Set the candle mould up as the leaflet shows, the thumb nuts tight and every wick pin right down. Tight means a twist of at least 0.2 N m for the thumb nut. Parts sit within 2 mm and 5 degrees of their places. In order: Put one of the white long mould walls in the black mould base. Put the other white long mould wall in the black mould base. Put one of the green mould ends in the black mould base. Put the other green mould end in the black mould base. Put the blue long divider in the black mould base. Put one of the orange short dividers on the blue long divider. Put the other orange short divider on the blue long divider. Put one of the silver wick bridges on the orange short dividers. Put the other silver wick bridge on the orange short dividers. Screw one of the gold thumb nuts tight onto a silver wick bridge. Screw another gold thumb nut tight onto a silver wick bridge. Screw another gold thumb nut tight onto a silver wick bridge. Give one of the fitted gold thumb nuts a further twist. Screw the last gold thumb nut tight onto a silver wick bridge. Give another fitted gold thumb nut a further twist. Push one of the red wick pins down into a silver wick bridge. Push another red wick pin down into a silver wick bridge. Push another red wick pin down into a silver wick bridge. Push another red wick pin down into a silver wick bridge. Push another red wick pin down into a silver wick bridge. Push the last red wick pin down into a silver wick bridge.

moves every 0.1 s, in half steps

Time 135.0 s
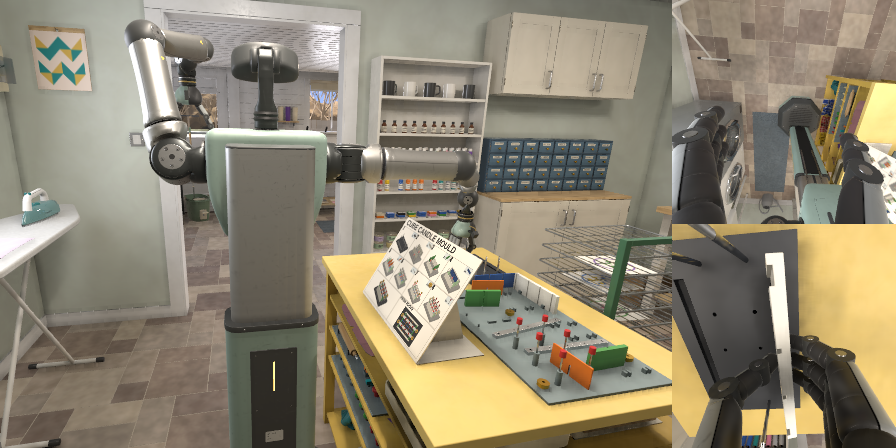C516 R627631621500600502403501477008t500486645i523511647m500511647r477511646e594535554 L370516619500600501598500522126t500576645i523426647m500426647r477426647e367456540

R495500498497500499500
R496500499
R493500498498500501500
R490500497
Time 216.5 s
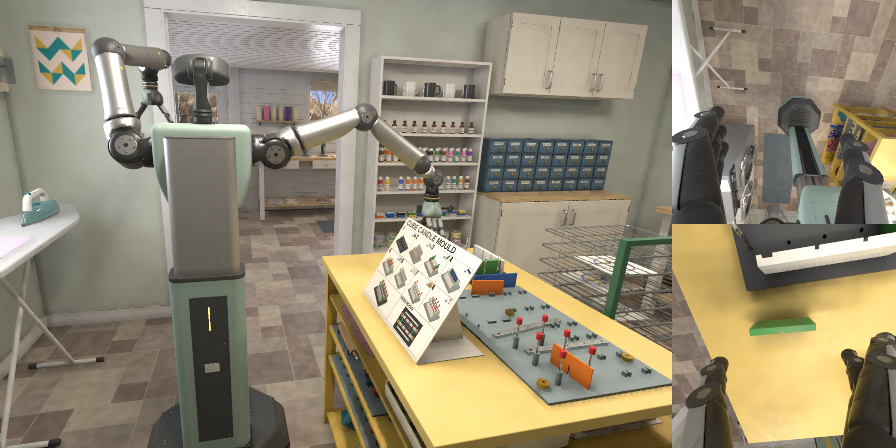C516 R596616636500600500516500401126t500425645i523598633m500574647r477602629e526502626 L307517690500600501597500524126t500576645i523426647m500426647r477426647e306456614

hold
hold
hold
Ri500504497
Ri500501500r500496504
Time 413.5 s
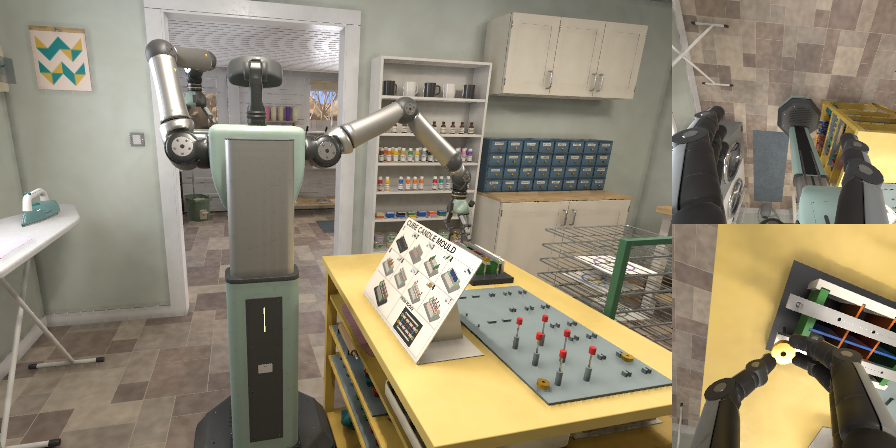C516 R627616651499600499560500420016t500482645i523515646m500516646r477585643e564495638 L352517692500600501597500523126t500576645i523426647m500426647r477426647e350456615

R499498496
hold
hold
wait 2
R499502496
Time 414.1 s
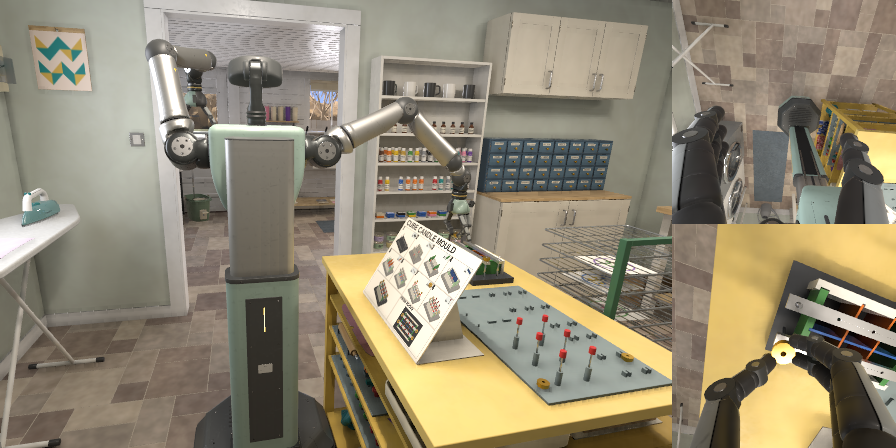C516 R627616651499600499560500420016t500482645i523515646m500516646r477585643e564495638 L352517691500600501597500523126t500576645i523426647m500426647r477426647e350456615

R499508496
R499512496
R499510498
hold
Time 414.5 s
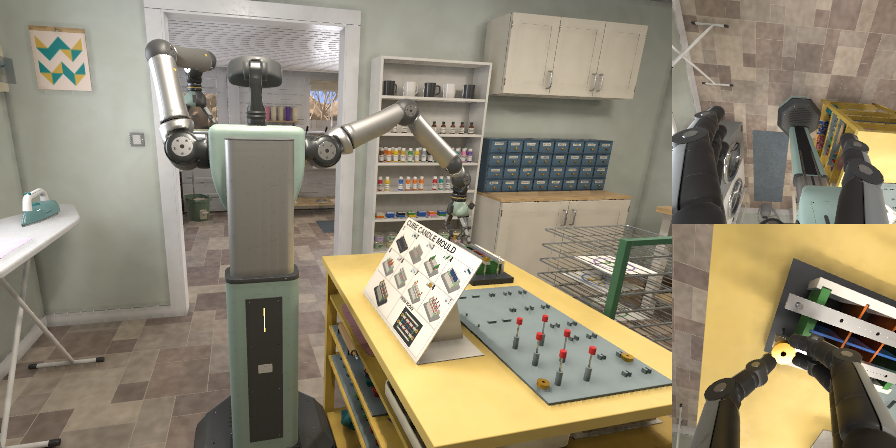C516 R627618650499600499560500420016t500482645i523515646m500516646r477585643e565497638 L352517691500600501597500523126t500576645i523426647m500426647r477426647e350456615

hold
hold
R499502498
R499508498
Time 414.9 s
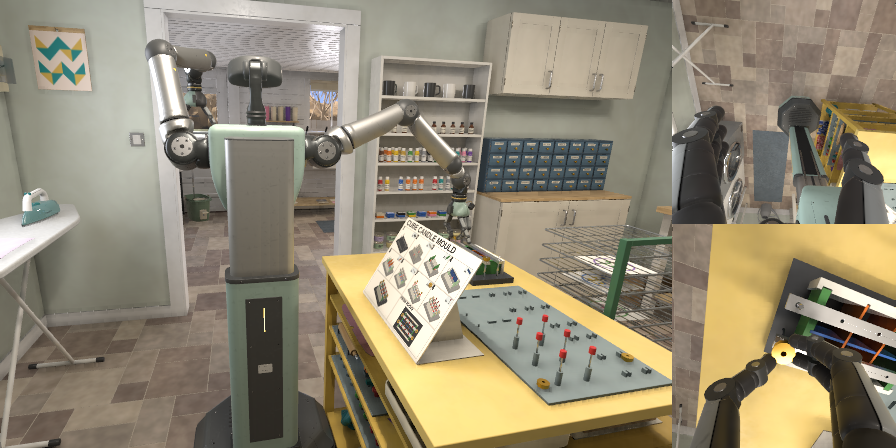C516 R627619650499600499560500420016t500483645i523515646m500516646r477585643e565497638 L352517691500600501597500523126t500576645i523426647m500426647r477426647e350456615

R499510496
R499508498
hold
R500498500501506497500
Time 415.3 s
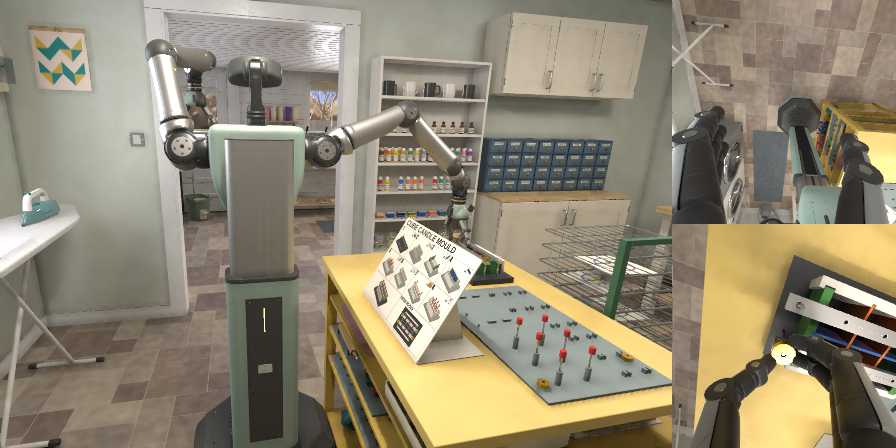C516 R627621650499600499560500420016t500483645i523514646m500516646r477585643e566499638 L352517691500600501597500523126t500576645i523426647m500426647r477426647e350456615

R498496501501540497500t500508497i500496499m500493498
R497496503502578499500t500509496i500495498m500492497
R496496508502596499500m500491497
R498496507502598499500
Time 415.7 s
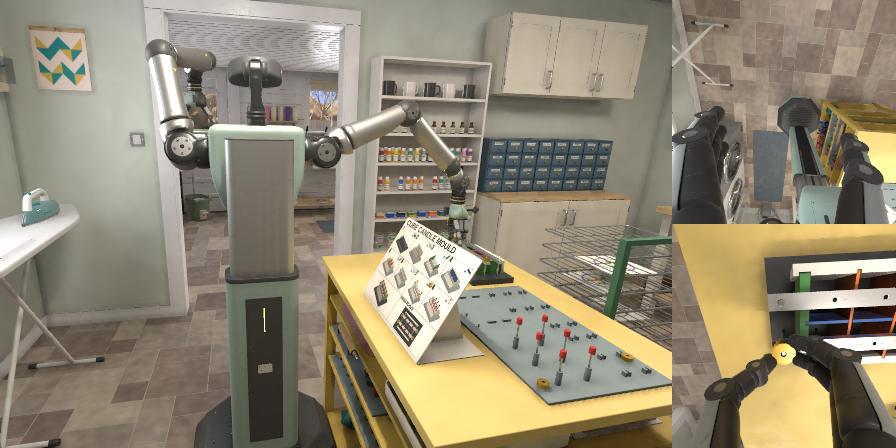C516 R627621651500600500517500401016t500483644i523514646m500516646r477585643e566498634 L352517691500600501597500523126t500576645i523426647m500426647r477426647e350456615

R500496506502600499500
R503496508500600500500
R503496508500600500500
R505498507502598499500
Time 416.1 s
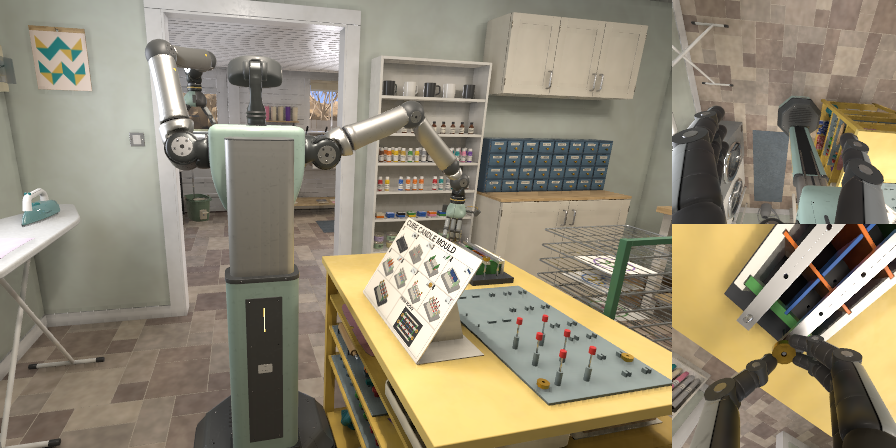C516 R627621653500600500445500417016t500483644i523515646m500517646r477585643e568499628 L352517691500600501597500523126t500576645i523426647m500426647r477426647e350456615

R506498504502598499500e513520472
R505496502500592500500
R503496501500556500500
hold
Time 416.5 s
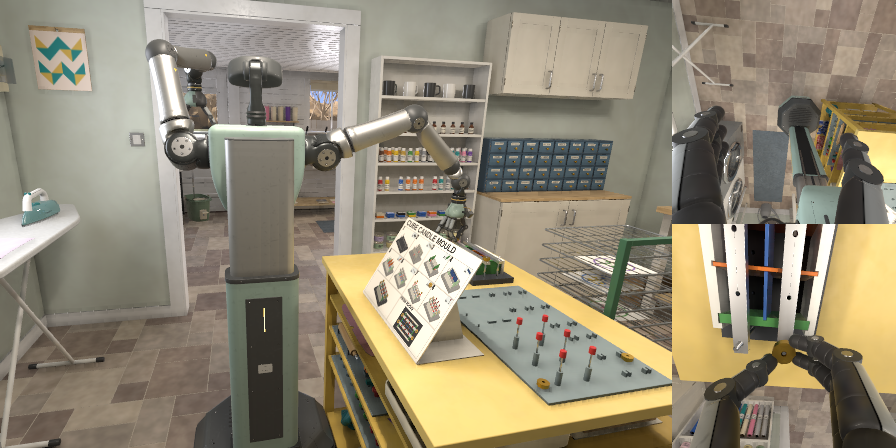C516 R628621654499600500407499464015t500483644i523515646m500517646r477585643e570502623 L353517691500600501597500523126t500576645i523426647m500426647r477426647e350456615

R500496500499502498500
hold
hold
R503496497502540499500
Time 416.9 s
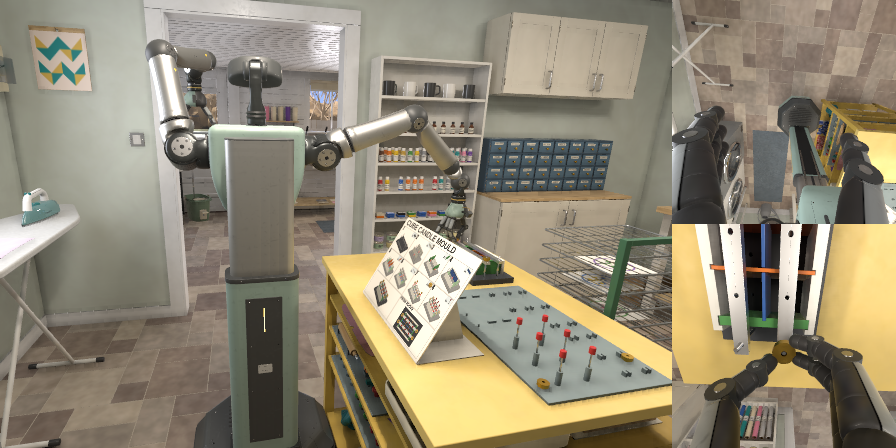C516 R628621654500600499406500465015t500483644i523515646m500517646r477585643e570502624 L352517691500600501597500523126t500576645i523426647m500426647r477426647e350456615

R508494497502580499500
R509494495502598499500
R509494495502600499500
R508494493500598500500
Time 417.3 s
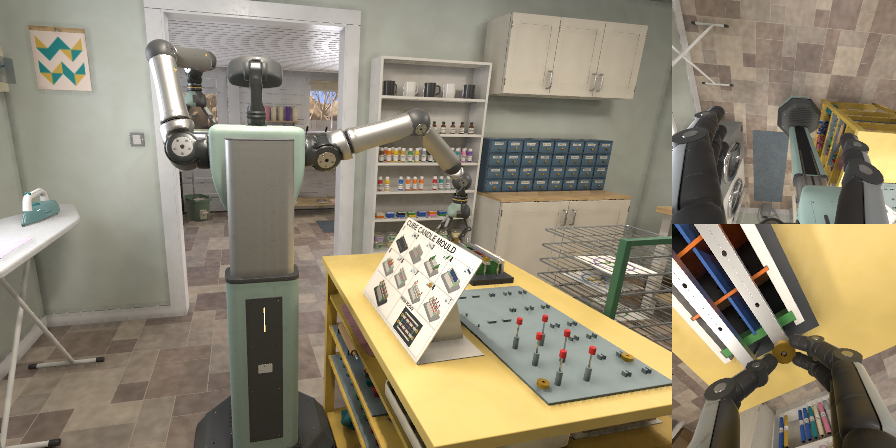C516 R630621654500600500405500531015t500483644i523515646m500517646r477585643e572506619 L352517691500600501597500523126t500576645i523426647m500426647r477426647e350456615

R508496493499598498500
R505496492499598498500
R505494490502600499500
R505496490502600499500
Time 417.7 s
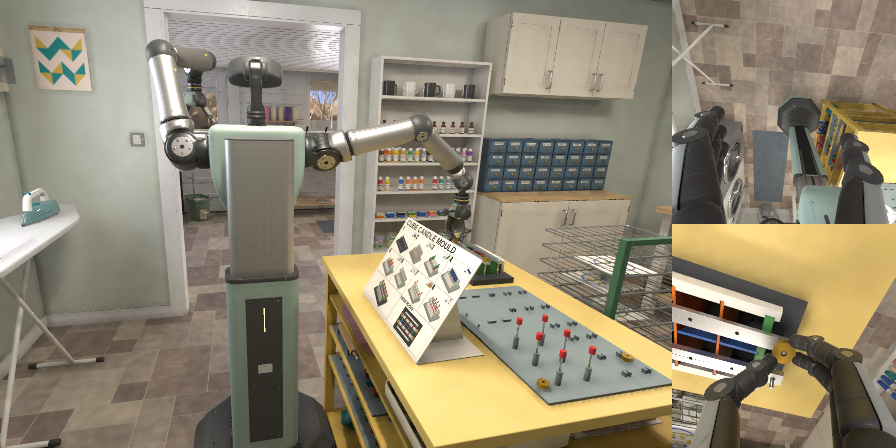C516 R631621653500600500451500587015t500483644i523515646m500516646r477585643e574511615 L352517691500600501597500523126t500576645i523426647m500426647r477426647e350456615

R502496489500592500500
R501496491500556500500
R500496494500522500500
hold
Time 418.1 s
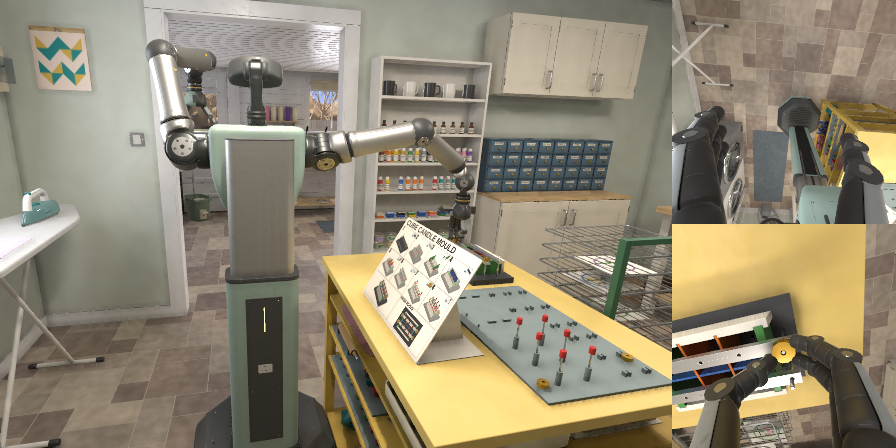C516 R632621652499600501493499600015t500484644i523515646m500516646r477585643e575513613 L352517691500600501597500523126t500576645i523426647m500426647r477426647e350456615

hold
R497496492499540498500
R496496489499580498500
R493496488502596499500
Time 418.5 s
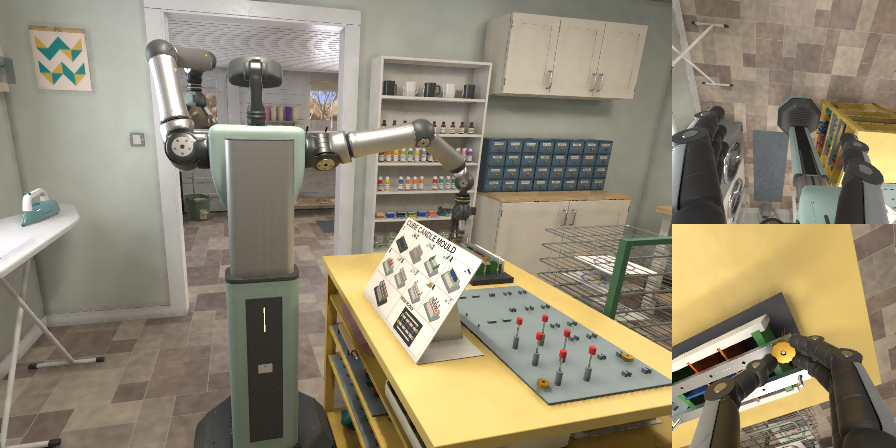C516 R632621651500600500522500598015t500484644i523515645m500516646r477585643e575515611 L352517691500600501597500523126t500576645i523426647m500426647r477426647e350456615

R493496488502598499500
R492496490502598499500
R490496491500600500500
R489496493500600500500
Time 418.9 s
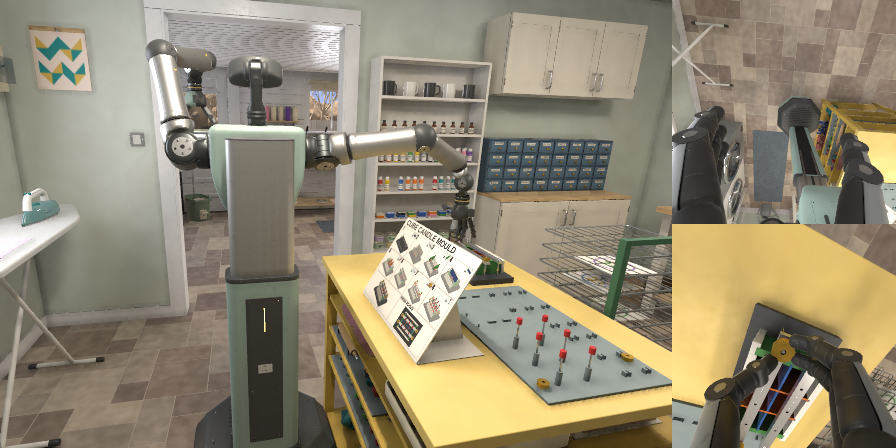C516 R631621649501600500582499557014t500484644i523515645m500516646r477585643e576519606 L353517691500600501597500523126t500576645i523426647m500426647r477426647e350456615

R488496496502600499500
R489496498502596499500
R489496498502592499500
R491496499502558499500
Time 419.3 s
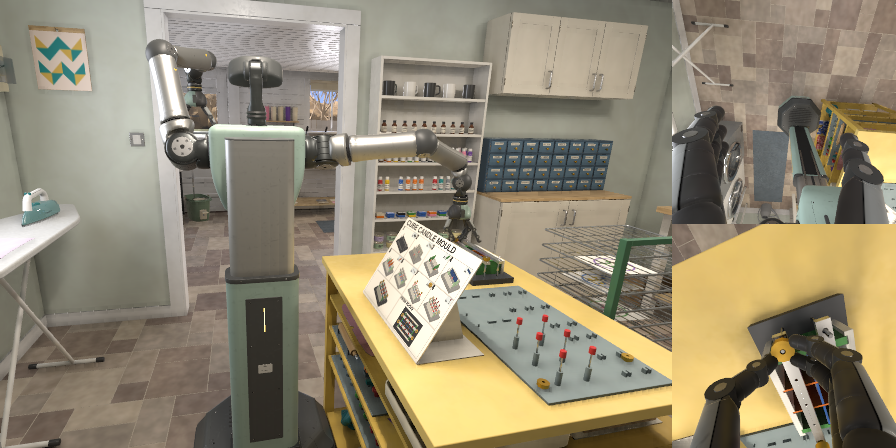C516 R629621648501600500599499488012t500484644i523514645m500514646r477585643e576523602 L353517691500600501597500523126t500576645i523426647m500426647r477426647e350456615

R496496499500520500500
hold
hold
Rt500505499m500495498
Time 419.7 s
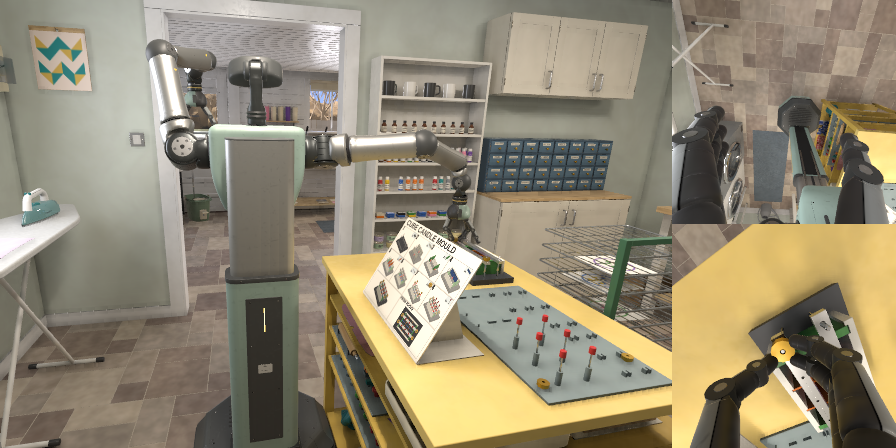C516 R628621648501600499598499480012t500484644i523514645m500514646r477585643e576523602 L352517691500600501597500523126t500576645i523426647m500426647r477426647e350456616

R498496501502496499500t500502500i500498500m500498500
R498496501502494499500t500499500i500501500m500501500
R498496501500488500500
R503496503500450500500t500499499
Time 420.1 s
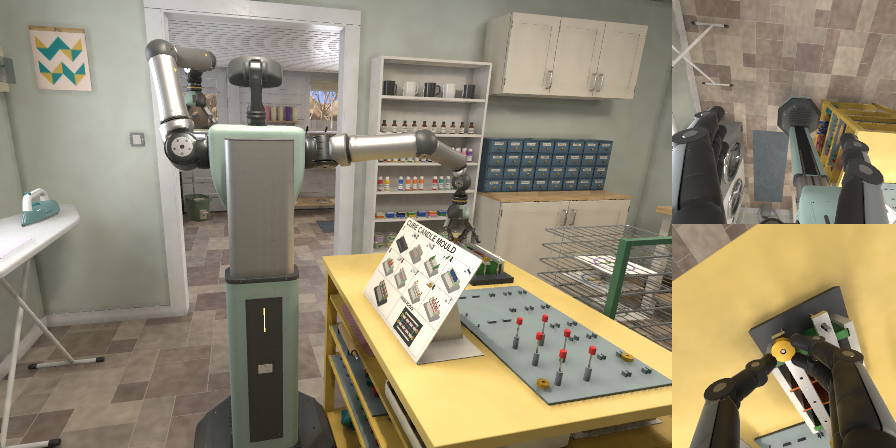C516 R629620649501600500599499488016t500483644i523516646m500516646r477585643e576523602 L352517691500600501597500523126t500576645i523426647m500426647r477426647e350456616

R506498506500410500500i500501500m500501500
R508496504498390501500t500497500i500503500m500502500
R507496502498388501500t500493500i500507500m500507499r500506496
R505496502500386500500t500492500i500507500m500509499r500509494e499484522
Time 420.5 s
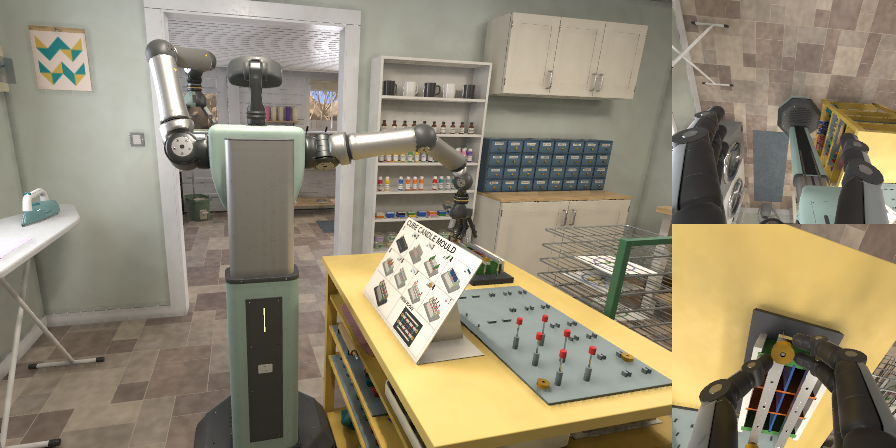C516 R630620650501600500578499563025t500477644i523520646m500520646r477587641e576518607 L352517691500600501597500523126t500576645i523426647m500426647r477426647e350456616

R503498501500386500500t500492500i500506501r500510493
R503498501500386500500t500496501m500503501r500510493
R501498502498388501500t500499501r500509493
R498498505498388501500t500501500i500501500r500508494
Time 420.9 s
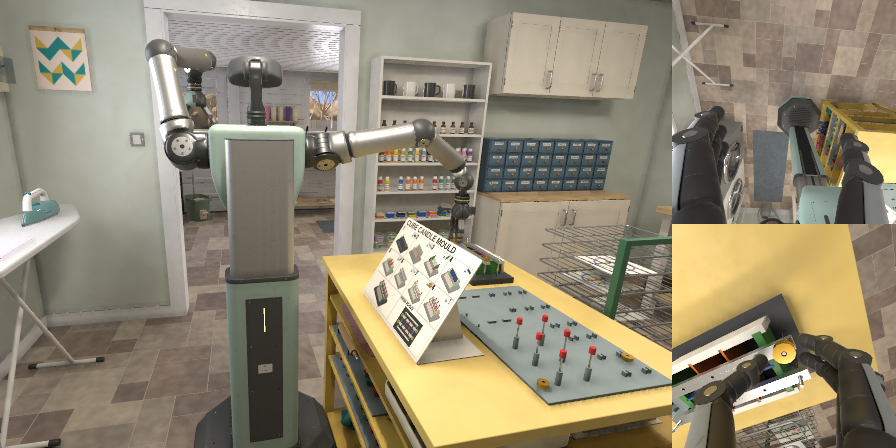C516 R631620651500600500503500600036t500472645i523524647m500526647r477599633e575514611 L352517691500600501597500523126t500576645i523426647m500426647r477426647e350456615

R496498506500390500500
R496496506500388500500t500501500
R496496501500388500500r500502498
R494498502500388500500
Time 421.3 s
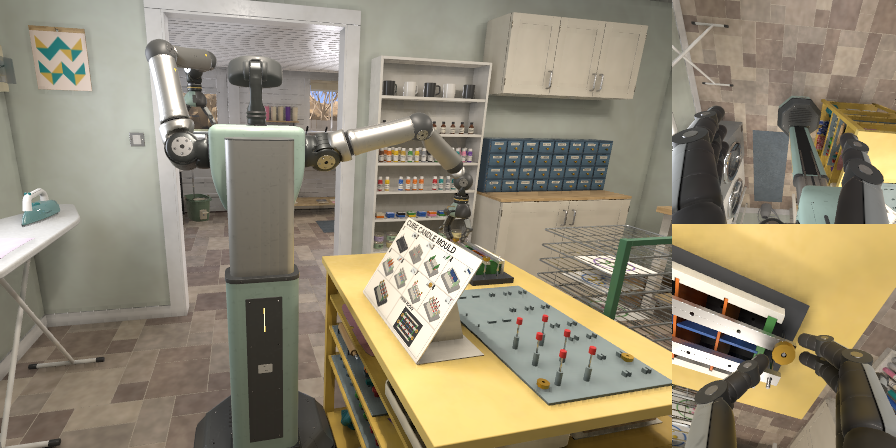C516 R630620653499600501428499569034t500473645i523525646m500525647r477600631e573509616 L352517691500600501597500523126t500576645i523426647m500426647r477426647e350456615

R494498502500388500500r500503497
R492498501498390501500
R491496499500388500500
R492496496500386500500
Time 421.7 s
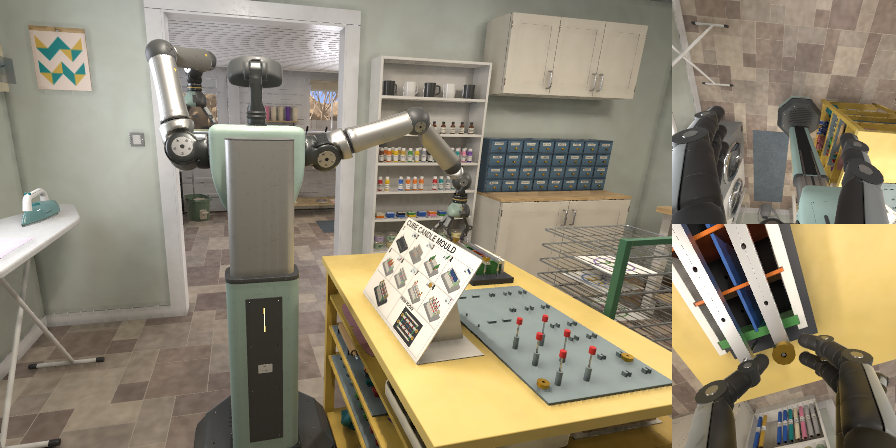C516 R629620653499600500400499492034t500473645i523525646m500525647r477600631e571504621 L352517691500600501597500523126t500576645i523426647m500426647r477426647e350456615

R492496495500386500500
R492498495500390500500
R492498495500388500500
R494496494500390500500
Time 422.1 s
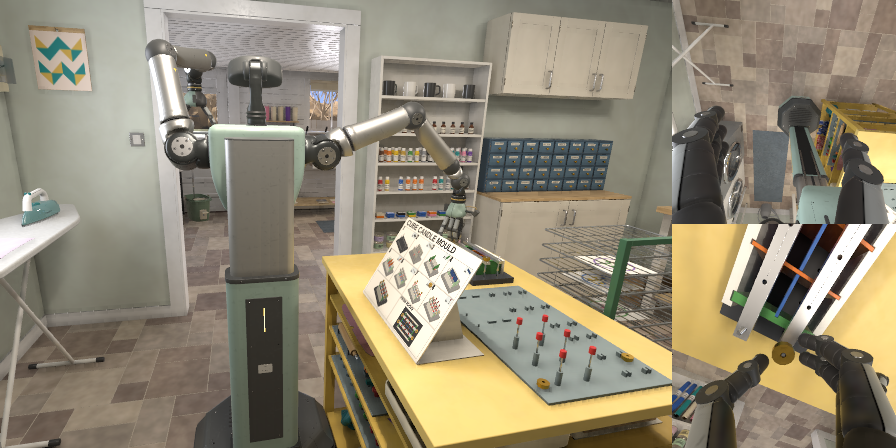C516 R627620653500600499439499421034t500473645i523525646m500525647r477600631e569500627 L352517691500600501597500523126t500576645i523426647m500426647r477426647e350456615

R495496491500388500500
R497498491500388500500e492494524
R498500490500390500500
R501500491500386500500
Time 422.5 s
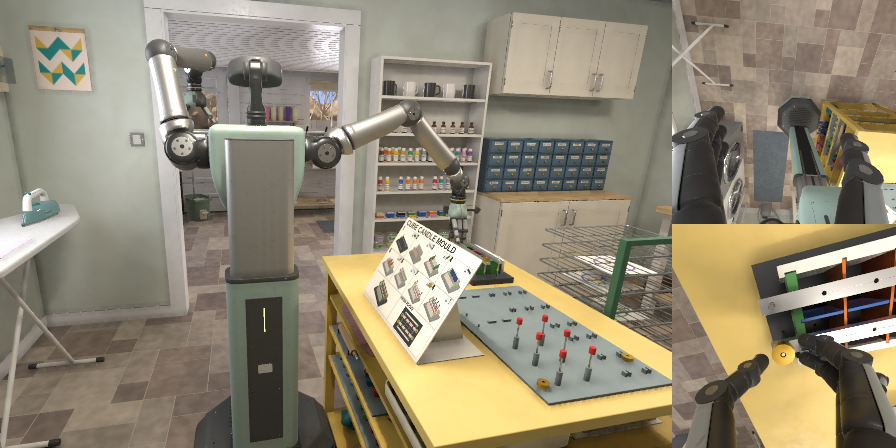C516 R627621651500600499519499402034t500473645i523525646m500525647r477600631e567498633 L352517691500600501597500523126t500576645i523426647m500426647r477426647e350456615

R501498491500396500500
R501498496500436500500
hold
hold
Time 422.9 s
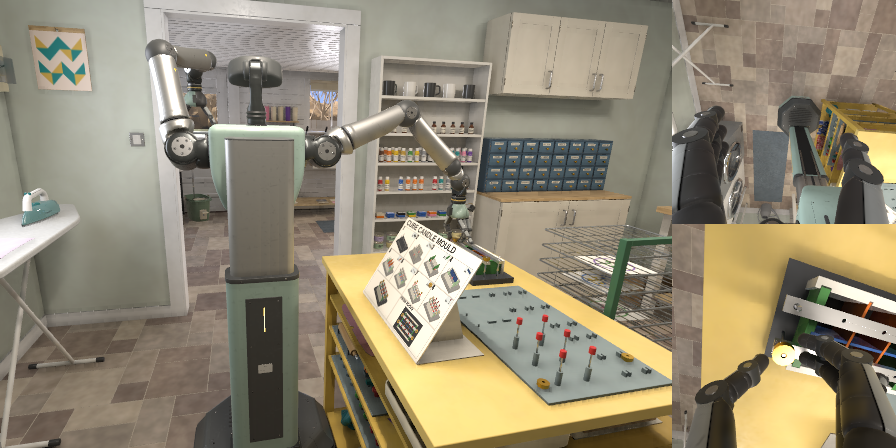C516 R628621651501600499555499417034t500473645i523525646m500525647r477600631e566498637 L352517691500600501597500523126t500576645i523426647m500426647r477426647e350456615

R499496496
hold
hold
R499498496t500502500i500499500m500498500r500502498
R501498496500498500500t500505500i500495500m500494500
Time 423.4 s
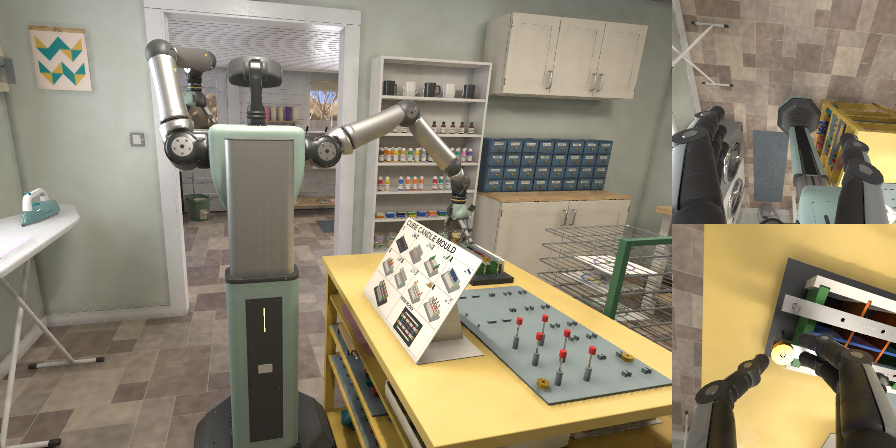C516 R628621650501600499555499416033t500474645i523524646m500524647r477600631e566498637 L352517691500600501597500523126t500576645i523426647m500426647r477426647e350456615

Rt500509500i500492500m500491500
R499498496t500511500i500489500
Rt500504499i500498499m500498499r500502498
Rt500506497i500498498m500497498r500500499
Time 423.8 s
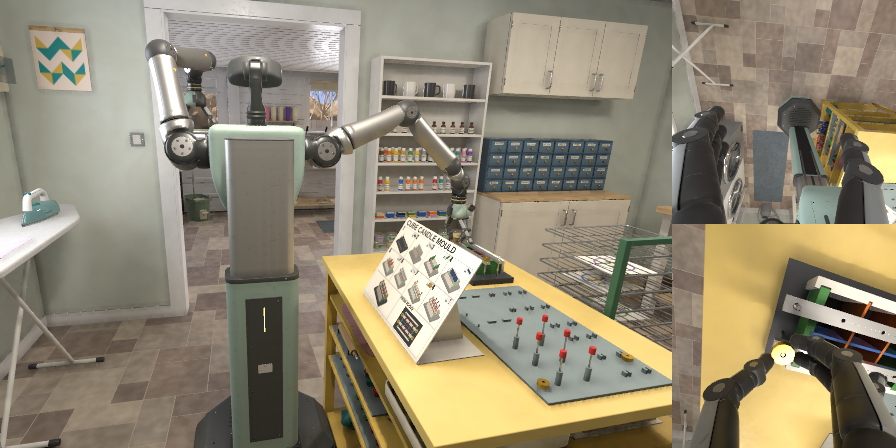C516 R628621650500600499556499417022t500479646i523516646m500519647r477599632e566498637 L352517691500600501597500523126t500576645i523426647m500426647r477426647e350456615

Rt500509496i500497498m500493497r500497503
R499498496502510499500r500494504
R499498498502548499500t500510497i500495499m500492498r500494504
R498496501500590500500r500494504
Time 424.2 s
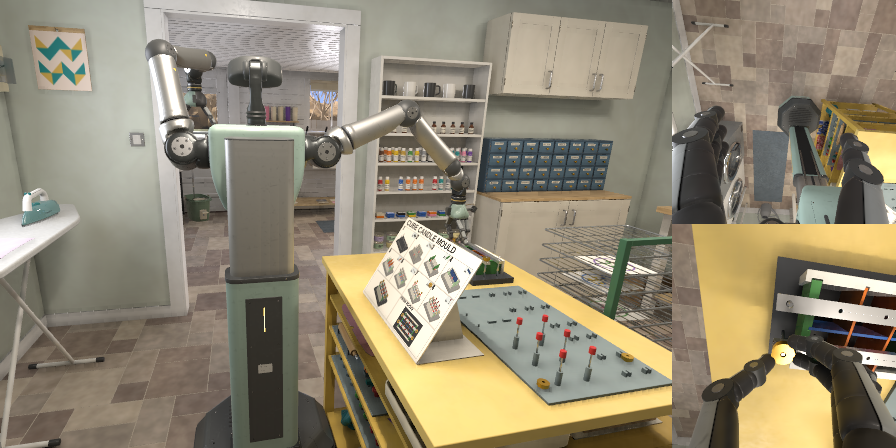C516 R627621651500600500535500406018t500481644i523513644m500516646r477592637e566498635 L352517691500600501597500523126t500576645i523426647m500426647r477426647e350456615

R501496504500610500500t500510497m500492498r500493504
R501498504500616500500i500497500r500493504
R503498503499616498500r500493504
R505498502499618498500i500497499r500493504
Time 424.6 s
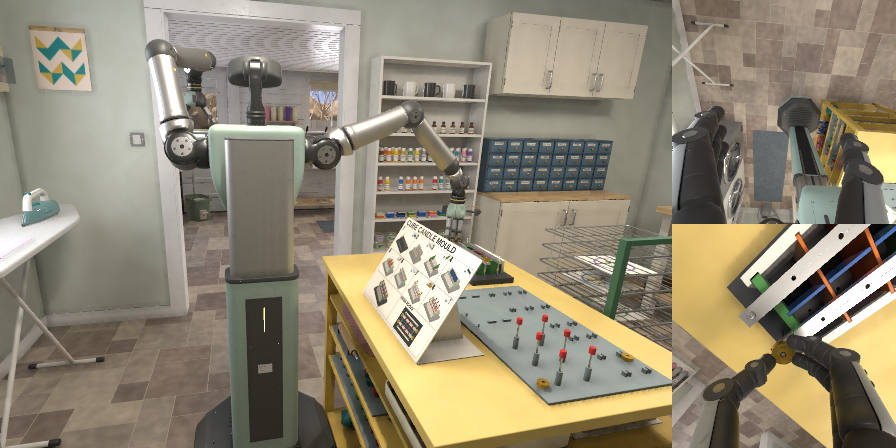C516 R627621653500600499453499412017t500482644i523512645m500516646r477585642e568499629 L352517691500600501597500523126t500576645i523426647m500426647r477426647e350456615

R506498500500618500500r500493504
R508498499500614500500
R508498497500616500500
R507498495500616500500
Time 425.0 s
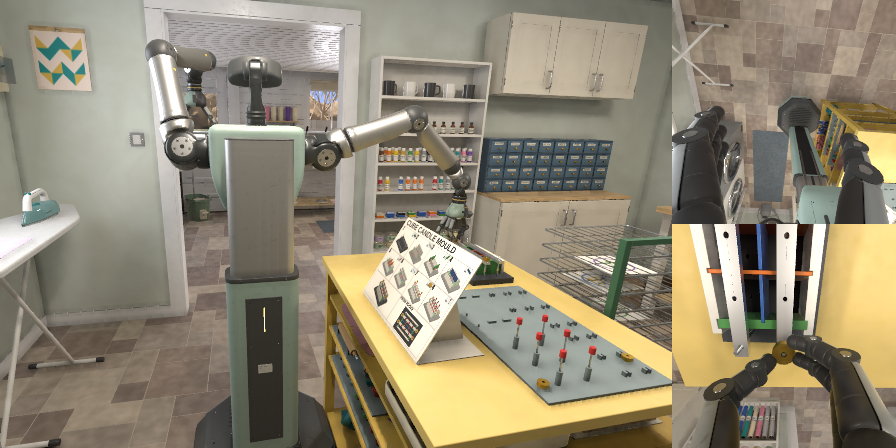C516 R629621654499600500402499478017t500482644i523512645m500517646r477579645e571503623 L352517692500600501597500523126t500576645i523426647m500426647r477426647e350456615

R506498494500614500500
R506498494499614498500
R505498492499616498500
R505498490502616499500
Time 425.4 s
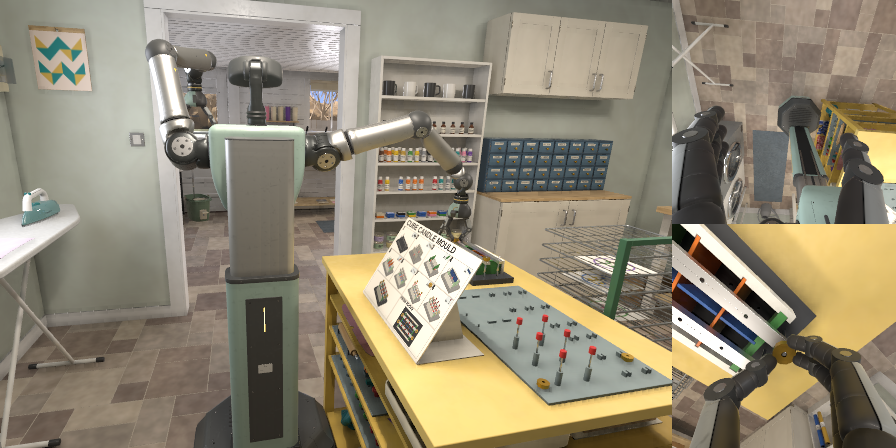C516 R630621653499600501419499558017t500483644i523513645m500517646r477579645e573507618 L352517691500600501597500523126t500576645i523426647m500426647r477426647e350456615

R502500489502614499500i500495498m500490497
R502500489500616500500
R500498489500616500500
R498498488502616499500
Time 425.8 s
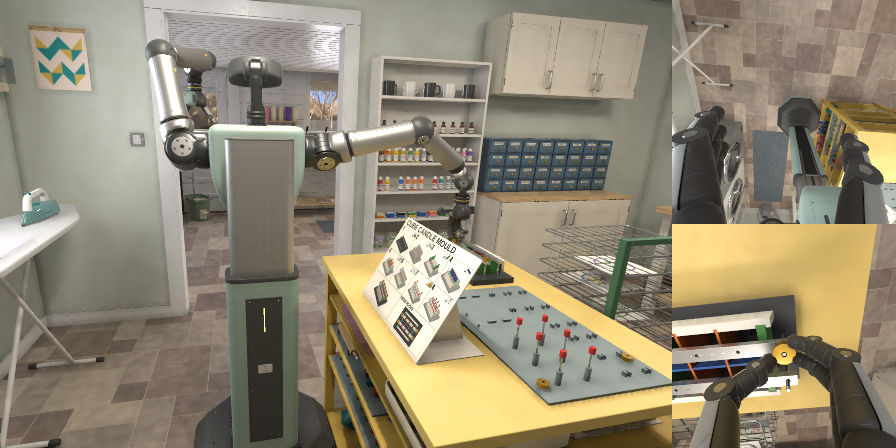C516 R631621651500600501491499600016t500483644i523512645m500517646r477579645e574512612 L352517691500600501597500523126t500576645i523426647m500426647r477426647e350456615

R498498488502616499500
R497498491502614499500
R495498491500614500500
R493498492502612499500
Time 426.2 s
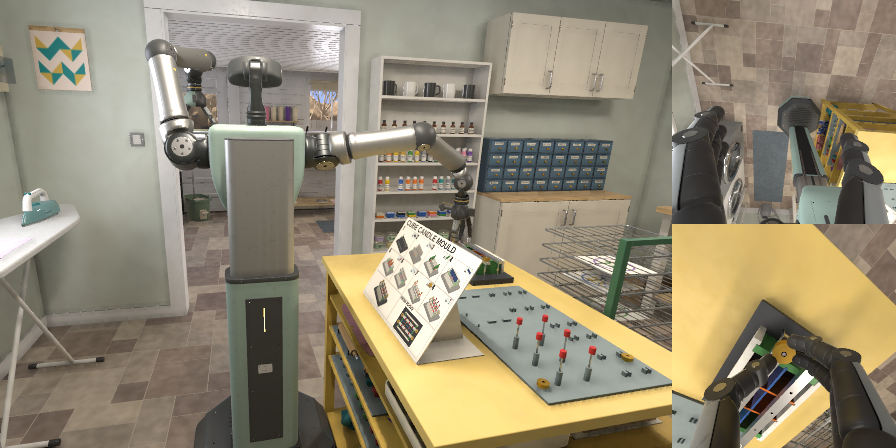C516 R630621650501600501569498572016t500483644i523512645m500517646r477579645e575517607 L352517691500600501597500523126t500576645i523426647m500426647r477426647e350456615

R494500494502614499500
R492498496502614499500
R492498496502614499500
R493500498502606499500
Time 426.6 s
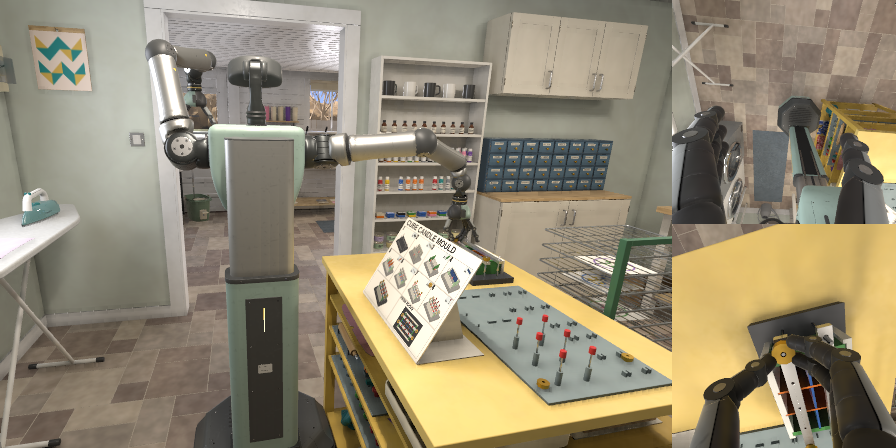C516 R629621649502600500600498496016t500482644i523512644m500516646r477579645e576522603 L352517691500600501597500523126t500576645i523426647m500426647r477426647e350456615

R495498498500566500500
R497498499500524500500
Rt500508498i500497499m500493498
Rt500506498i500498499m500494498
Rt500505499m500495499
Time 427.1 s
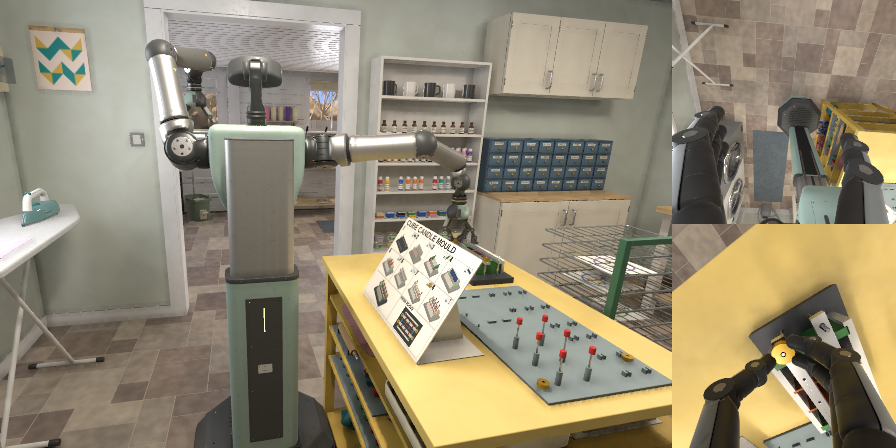C516 R628621649502600500597498477017t500482645i523512644m500516646r477579645e576524603 L352517691500600501597500523126t500576645i523426647m500426647r477426647e350456616

R499500498500498500500t500502500i500499500m500498500
R499500498500496500500t500500499i500500499m500500499
R499500498500496500500t500500499i500501500m500501500
R499500498500488500500t500499500i500501500
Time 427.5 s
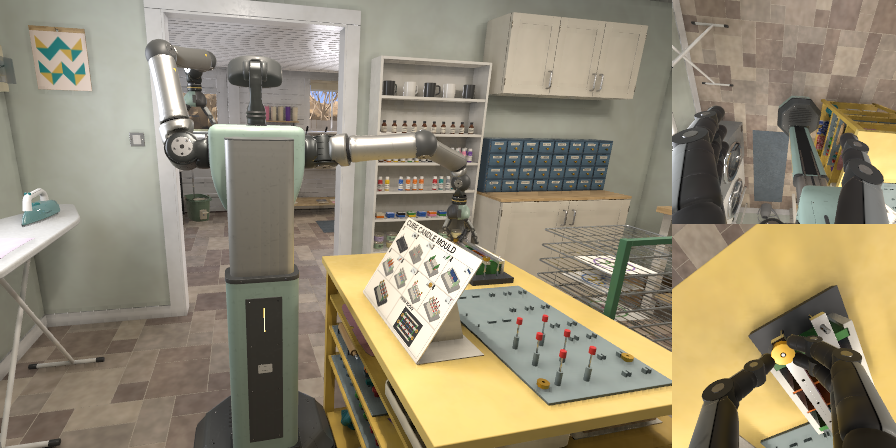C516 R629621649502600499598498480019t500480645i523513644m500517646r477579645e576524603 L352517691500600501597500523126t500576645i523426647m500426647r477426647e350456616

R503498497500452500500t500499500i500502500m500501500e500500500
R506498498500412500500t500497500i500504500m500503500
R506496498500390500500t500493500i500509501m500508500r500508496
R506496500500388500500t500493500i500509502r500514492
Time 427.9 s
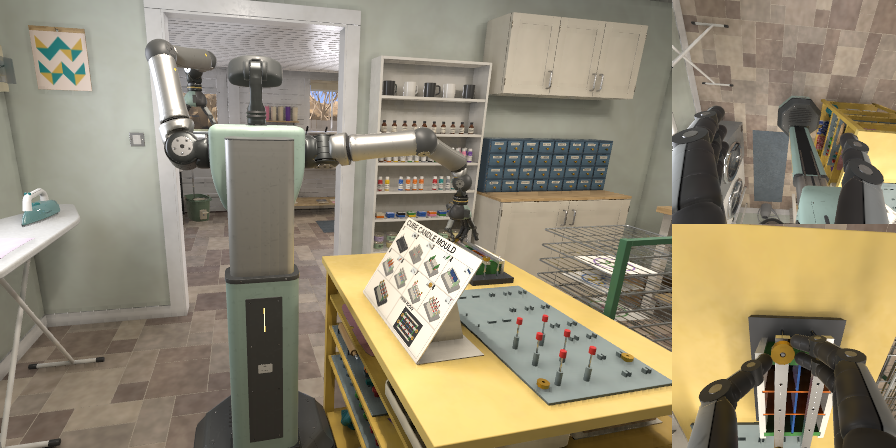C516 R630621649502600501590498543028t500476645i523518645m500522647r477582644e576521604 L352517691500600501597500523126t500576645i523426647m500426647r477426647e350456615

R504496501500388500500t500495500i500508502m500505500r500514492
R503498503498386501500t500498500r500512492
R501498504498386501500r500509493
R499498504500388500500i500502500
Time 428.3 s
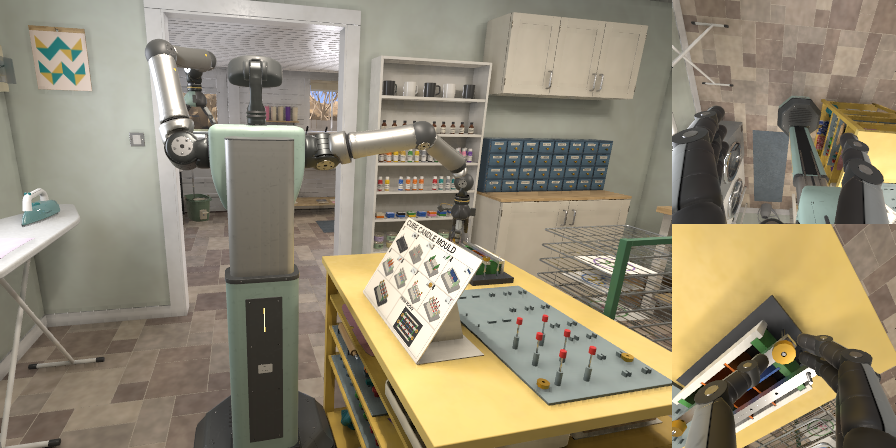C516 R631621651501600502528498596035t500473645i523524646m500525647r477596635e575516608 L352517691500600501597500523126t500576645i523426647m500426647r477426647e350456615

R499498504500390500500
R498496505500386500500r500504496
R496496506500386500500r500504497
R497498503500388500500
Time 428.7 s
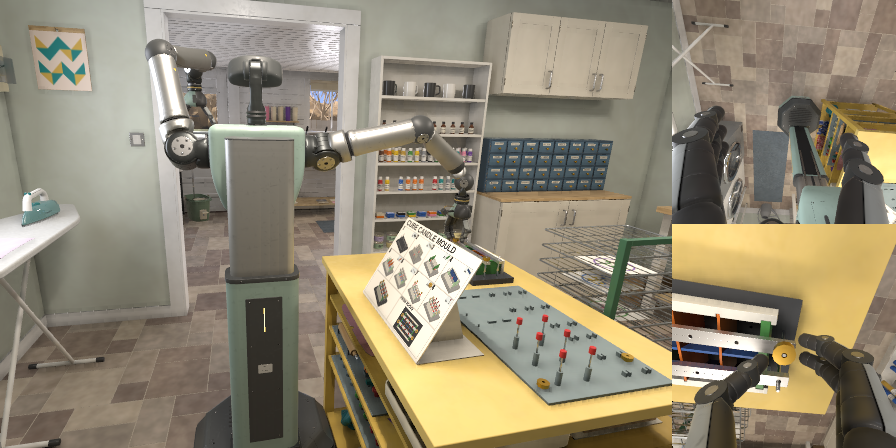C516 R631621652499600502446498584035t500473645i523525646m500525647r477596635e574511613 L352517691500600501597500523126t500576645i523426647m500426647r477426647e350456615

R494498502500388500500
R492498501498390501500r500504497
R492496501500388500500r500504496
R493498498500388500500
